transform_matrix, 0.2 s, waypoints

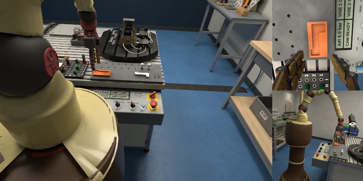R 567 -99 988, 0 1 -100, -97 23 0, 65. Base. Camera -250 -154 1505, 72 -18 -67, -21 -98 4
matrix: -0.228 -0.974 0.004 0.567 -0.974 0.228 0.008 -0.099 -0.009 -0.002 -1.000 0.988; gripper: 0.065
base: 0.000 0.000 0.000

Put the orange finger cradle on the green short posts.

matrix: -0.228 -0.974 0.001 0.559 -0.974 0.228 -0.001 -0.125 0.001 -0.001 -1.000 0.989
